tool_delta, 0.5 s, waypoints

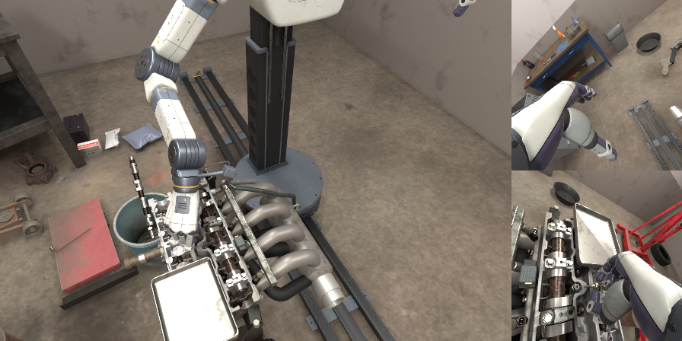R -161 718 429, 0 100 0, -13 0 -99, 7, tips 18 31 107, 18 63 108, 7 43 74, -10 41 66, -21 39 59. L 364 216 507, 0 100 0, -44 0 90, 96, tips 15 12 123, 21 -106 124, 4 -106 125, -13 -107 122, -28 -104 102. Base. Camera 1474, -1 74 68, 100 1 0

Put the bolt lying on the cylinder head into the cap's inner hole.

R478526506500500438501t500500500i500500500m500500499r500500500l500500500 L500500500 B500500500
